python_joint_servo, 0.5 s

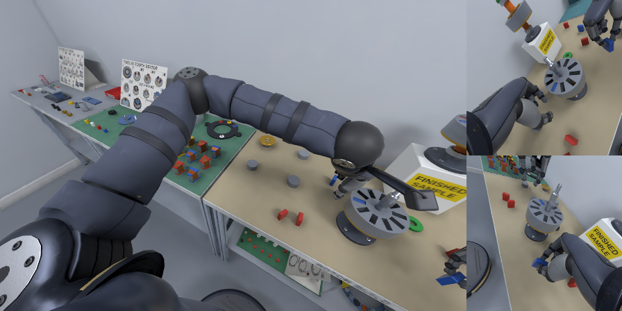R joints 114 93 -117 113 115 -59 -26, 411 -356 100, -15 16 -98, 74 67 0, 0, tips 15 35 124, 16 57 125, 7 44 68, -10 40 59, -21 40 54. L joints 105 12 -94 107 68 -69 67, 464 -106 168, 3 3 -100, -81 58 -1, 11, tips 16 -28 124, 15 -66 126, 6 -43 72, -10 -40 65, -21 -39 59. Torso joints 705. Base. Camera 123 37 522, 64 34 -69, 47 -88 0
right.servo_j([1.995, 1.624, -2.037, 1.970, 2.003, -1.029, -0.453])
right.gripper.move(0.000)
right.move_thumb(0.015, 0.035, 0.124)
right.move_index(0.016, 0.057, 0.125)
right.move_middle(0.007, 0.044, 0.068)
right.move_ring(-0.010, 0.040, 0.059)
right.move_little(-0.021, 0.040, 0.054)
left.servo_j([1.825, 0.203, -1.643, 1.871, 1.191, -1.204, 1.162])
left.gripper.move(0.011)
left.move_thumb(0.016, -0.028, 0.124)
left.move_index(0.015, -0.066, 0.126)
left.move_middle(0.006, -0.043, 0.072)
left.move_ring(-0.010, -0.040, 0.065)
left.move_little(-0.021, -0.039, 0.059)
torso.move(0.705)
base.move(0.000, 0.000, 0.000)

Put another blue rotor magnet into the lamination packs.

right.servo_j([2.062, 1.311, -1.961, 1.904, 1.964, -0.978, -0.035])
right.move_thumb(0.016, 0.048, 0.120)
right.move_index(0.018, 0.043, 0.120)
right.move_middle(0.007, 0.044, 0.063)
right.move_ring(-0.010, 0.042, 0.056)
right.move_little(-0.021, 0.041, 0.051)
left.servo_j([1.788, 0.345, -1.853, 2.172, 0.847, -1.017, 0.763])
left.gripper.move(0.012)
left.move_thumb(0.016, -0.027, 0.124)
left.move_index(0.016, -0.065, 0.126)
left.move_middle(0.006, -0.044, 0.074)
left.move_ring(-0.010, -0.040, 0.066)
